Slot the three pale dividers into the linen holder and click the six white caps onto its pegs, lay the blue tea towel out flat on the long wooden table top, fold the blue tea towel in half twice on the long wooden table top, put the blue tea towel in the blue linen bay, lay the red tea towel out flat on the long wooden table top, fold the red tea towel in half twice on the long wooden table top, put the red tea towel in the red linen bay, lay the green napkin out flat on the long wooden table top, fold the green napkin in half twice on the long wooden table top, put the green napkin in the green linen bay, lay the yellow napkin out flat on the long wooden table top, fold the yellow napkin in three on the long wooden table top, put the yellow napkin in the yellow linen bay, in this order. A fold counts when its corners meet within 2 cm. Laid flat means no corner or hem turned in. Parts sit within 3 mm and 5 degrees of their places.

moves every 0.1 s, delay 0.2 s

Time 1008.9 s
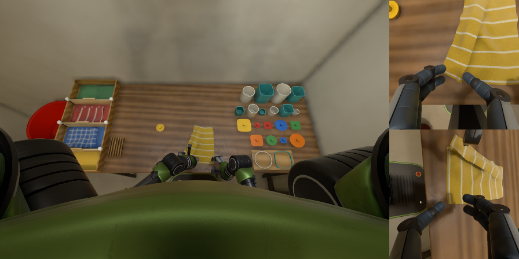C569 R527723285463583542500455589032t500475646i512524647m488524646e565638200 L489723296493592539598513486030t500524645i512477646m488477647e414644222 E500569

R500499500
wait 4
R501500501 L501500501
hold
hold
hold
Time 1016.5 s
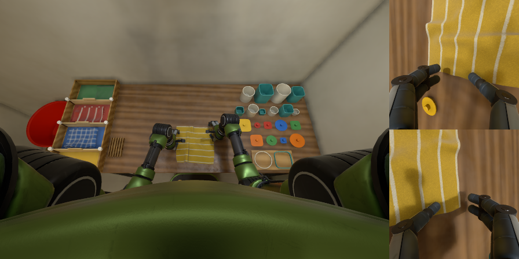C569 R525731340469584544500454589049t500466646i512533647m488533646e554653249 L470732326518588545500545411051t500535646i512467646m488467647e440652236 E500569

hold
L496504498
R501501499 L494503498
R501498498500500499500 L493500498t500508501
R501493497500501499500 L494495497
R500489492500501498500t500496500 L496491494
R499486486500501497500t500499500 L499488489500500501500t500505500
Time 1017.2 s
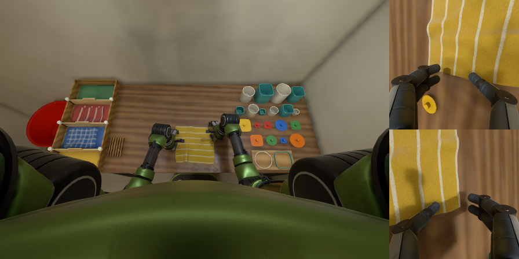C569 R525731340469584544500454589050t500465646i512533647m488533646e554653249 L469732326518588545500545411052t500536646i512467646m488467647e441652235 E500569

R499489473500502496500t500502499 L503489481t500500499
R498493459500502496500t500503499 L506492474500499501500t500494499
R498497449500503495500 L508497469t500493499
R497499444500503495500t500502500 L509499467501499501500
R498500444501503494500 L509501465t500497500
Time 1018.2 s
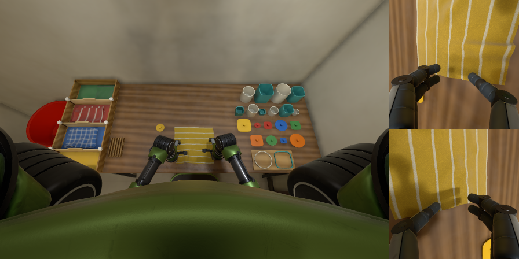C569 R524727309483587546500454589049t500466645i512533647m488533646e564649224 L473728307515588545500546411050t500534645i512467646m488467647e433648222 E500569

R500508482 L503508488
R499510491 L501511493
R499511495 L500511496
R499510497 L500510497
R500507498
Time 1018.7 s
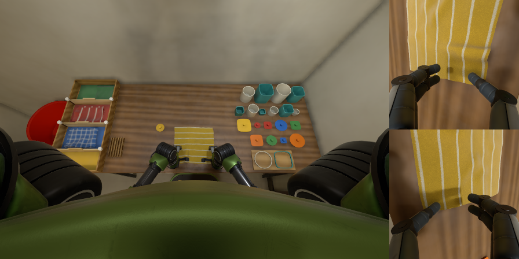C569 R524730299486588546500454589049t500466645i512533647m488533646e571646218 L475731300514588545500546411050t500534645i512467646m488467647e427646219 E500569

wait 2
Rt500498501 Lt500503501
Rt500497501
Rt500496501 Lt500504501
Lt500505501
Rt500495501 L498502501
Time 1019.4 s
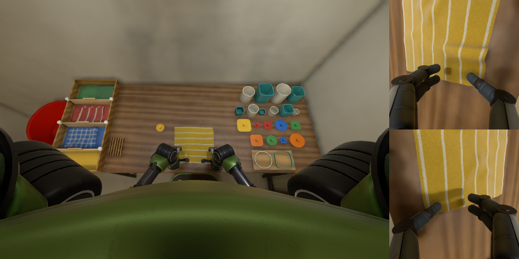C569 R524732299486588546500454589047t500468645i512533647m488533646e571646219 L475732300514588545500546411047t500531645i512467646m488467647e427646219 E500569

R501502500 L497502501t500506501
R502502500 L495502501t500506501
Rt500494501 L493502500t500506501
R503502500 L491502500t500507501
R503502499 L491502500
R503502499t500493501 L491503500t500507501
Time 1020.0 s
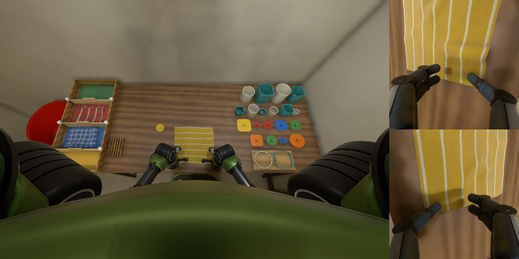C569 R524732299486588546500454589048t500468645i512533647m488533646e571646218 L474732300514588545501546411048t500532645i512467646m488467647e428646219 E500569

R503502499 L491503500t500507501
R504502500 L492503499
Rt500492501 L492503499
R503502500 Lt500508501
hold
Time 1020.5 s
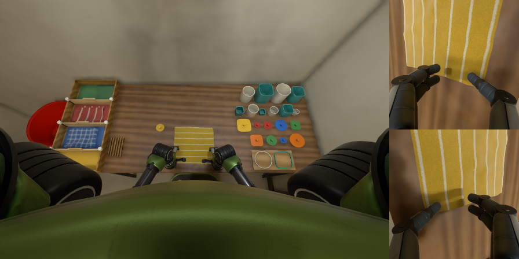C569 R525732299486588546500454589048t500467645i512533647m488533646e571645218 L471732300515588545501545411049t500533645i512467646m488467647e429646217 E500569

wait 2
Lt500508501
R502501499t500492500 L499501500
R501498500 L499498500
R501494500 L499495501t500508501
R500489501 L500491501
R499487502t500498501 L501488502t500505501
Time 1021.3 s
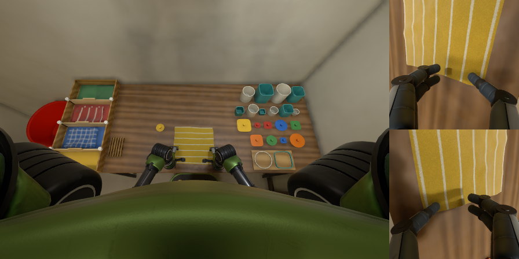C569 R526731299486588546500454589051t500465645i512533647m488533646e571645217 L470732300514588545501545411050t500535645i512467646m488467647e430646216 E500569

R498488504t500504500 L502487504t500498500
R496490508t500506500 L503490506t500494499
R495493511t500506500 L504492510
R494495513 L504495511t500496499
R495497513t500502500 L504497511t500498500
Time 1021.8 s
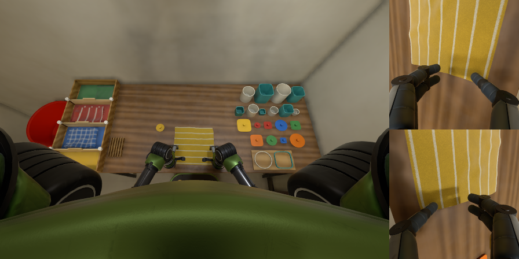C569 R525727300486588546500454589053t500462646i512533647m488533646e571645217 L470728301514588545500546411054t500538646i512467646m488467647e429645216 E500569

R496498510 L503498508
hold
L501499502
hold
hold
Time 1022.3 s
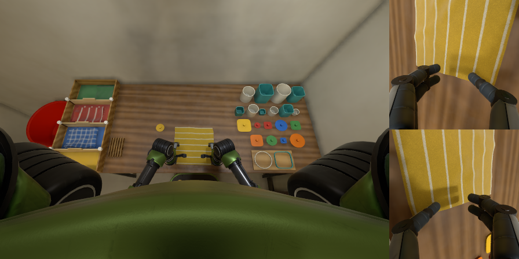C569 R523726304486588546500454589050t500466646i512533647m488533646e569647220 L472727304514588545500546411050t500534646i512467646m488467647e431647218 E500569

hold
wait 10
R500502499 L500502499
R500505498 L500505498
R499508497 L500508498
R499511497 L501510498
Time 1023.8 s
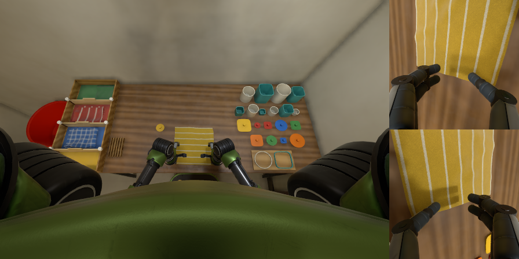C569 R523726304486588546500454589050t500466646i512533647m488533646e569647220 L472727305514588545500546411050t500534646i512467646m488467647e431647219 E500569

R499511497 L501511498
R499512497 L502512497
R499511498 L502511498
R500509498 L502509498
R500506498 L501506498
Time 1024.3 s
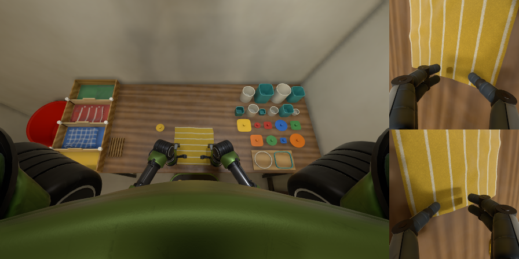C569 R523730303486588546500454589050t500466646i512533647m488533646e569647221 L472731304514588545501546411050t500534646i512467646m488467647e431647219 E500569

L500504499
R500503499
Rt500497500
Lt500504501
hold
Rt500495501 L500502500t500505501
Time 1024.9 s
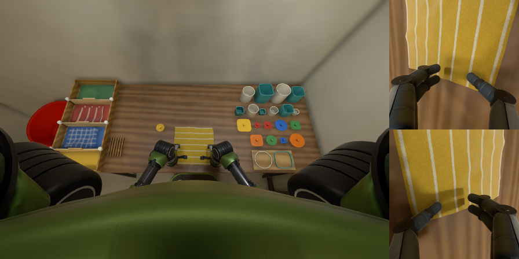C569 R523732303486588546500454589047t500469645i512533647m488533646e569647222 L472733304514588545500545411047t500531645i512467646m488467647e431647220 E500569

R501501498 L500502498
R501501494t500494501 L501502494t500506501
R502501489t500494501 L501502489
R502502485t500493501 L501502485t500507501
R502502483 L500502482t500508501
R502502482t500492501 L500502481t500509501
R503502481 L500502481
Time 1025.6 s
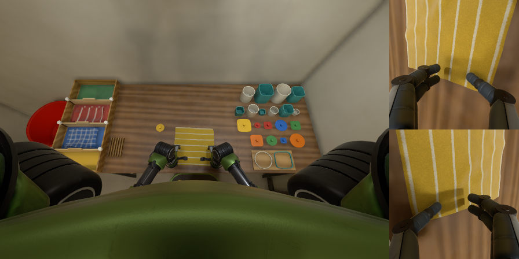C569 R523732300486588546500454589047t500468645i512533647m488533646e571646219 L473733301514588545500546411047t500531645i512467646m488467647e429646218 E500569

R502501482t500491502 L500502481t500510501
R502501483 L501502481
R502502483t500490502 L501503481t500511502
R503503482 L501503481
R503503482t500490501 L501502480t500511502
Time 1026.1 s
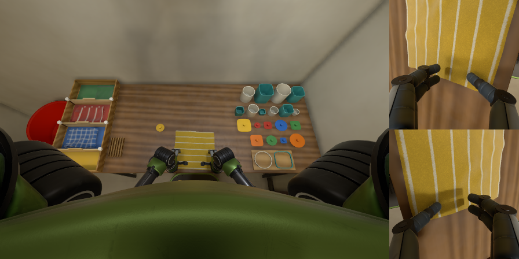C569 R524732294486588546500454589048t500468645i512533647m488533646e575644217 L473732295514588545501546411048t500532645i512467646m488467647e424644216 E500569

R503503481 L500503480t500512501
R502503482t500489501 L500502480
R502503484 L500503483t500513501
R502503486t500488500 L500503485
L500503489
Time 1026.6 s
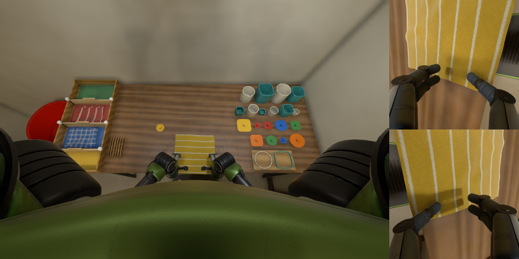C569 R524732288486588546500453589048t500468646i512533647m488533646e580642215 L474732288514588545501546411048t500532645i512467646m488467647e419642214 E500569

Lt500513501
Rt500488501
Lt500513501
hold
Lt500513501
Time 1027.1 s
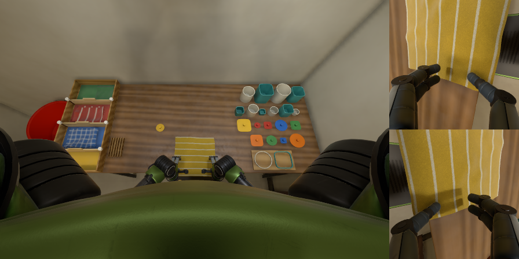C569 R524732285486588546500454589049t500466645i512533647m488533646e583641215 L474732285514588545501546411049t500533645i512467646m488467647e415641215 E500569

R501503497 Lt500514501
R501503496 L499503497
R501502495t500488501 L499503496
R501500494 L499501495
R500498494 L499499494
R499495495t500489501 L500496495
R498492497t500491501 L501494496t500511500
Rt500494501 L501494498t500508500
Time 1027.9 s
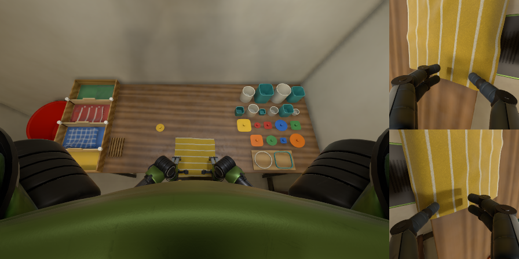C569 R524731284486588546500454589052t500464645i512533647m488533646e584641215 L474732284514588545501546411052t500536646i512467646m488467647e414641215 E500569

Rt500500501 Lt500503500
Rt500508499 Lt500494500
Rt500510499 Lt500490499
Lt500490499
hold
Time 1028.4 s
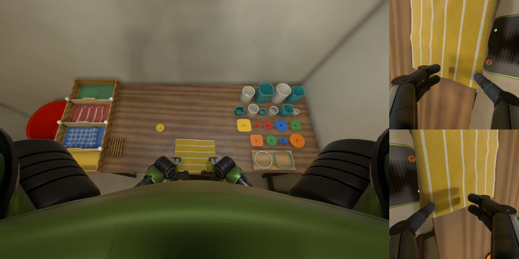C569 R524729284486588546500454589058t500458647i512533647m488533646e585640215 L475730283514588545501546411060t500544646i512467646m488467647e413641215 E500569

hold
hold
hold
R500498493501500500500t500495500i500505500m500505500 L500499494501501500500t500505500i500494500m500495500
R500497485502499501500i500506500m500506500 L499498486502501499500m500494500
R499496475504499502500 L499497476504501498500t500505500
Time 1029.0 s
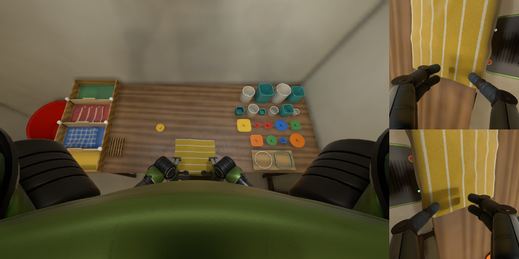C569 R524729284486588546500454589050t500465646i512533647m488533646e585640215 L475730283514588545500546411051t500535645i512467646m488467647e413641215 E500569

R500497469506499503500 L498498469506501497500
R500503469508499502500 L498503470508501498500
R501510473509499501500 L497509473509501499500
R500517479510499501500 L498516479510501499500
R500522486511499501500 L499522486511501499500
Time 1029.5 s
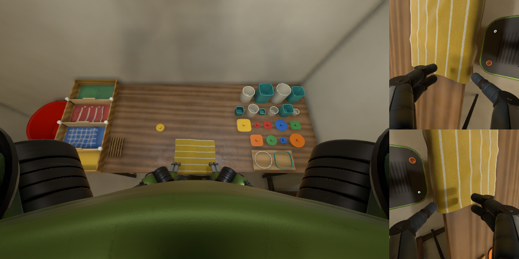C569 R524729274484584552500447585061t500461646i512538647m488538646e599636222 L474730274516584551500552415061t500540645i512462646m488461647e399637221 E500569

R500524491511499501500 L500525492511501499500
R501524496511500501500 L501525497511500499500
R501520501510500501500 L501521502510500499500
R501515505507500501500 L501515505507500499500
R500510508505500501500 L501509509505500499500
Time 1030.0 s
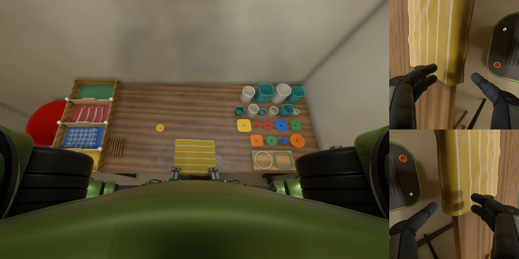C569 R524737269483575564500435576061t500460646i512538647m488538646e606637250 L474738270517576563500564423062t500540645i512462646m488461647e392637247 E500569

R501506511 L501505512
R501503513 L500502513
R500501515 L500501514
R500500515 L500500514
R499500514 L500500513
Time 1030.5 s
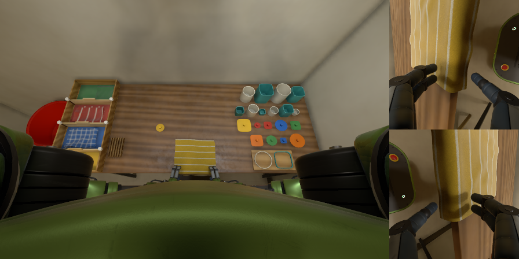C569 R524740274483571568500431573061t500460646i512538647m488538646e604638250 L474741274517572567501568427062t500540645i512462646m488461647e394639247 E500569

R500500511 L500500510
L500500506
hold
hold
hold
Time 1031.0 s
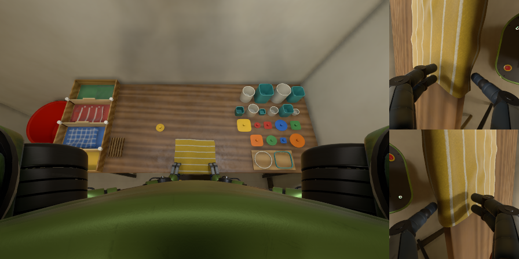C569 R524740278483571568500431573061t500460646i512538647m488538646e602639239 L474741279517572567500568427062t500540645i512462646m488461647e396639237 E500569

hold
hold
R500501499t500492500i500508500m500508500 Lt500507500i500492500m500492500
R500502499t500484500i500516500m500516500 L500501499t500516500i500484500m500484500
R499503498t500480500i500520500m500520500 L500503498t500520500i500480500m500480499
R499505497 L500505497m500485499
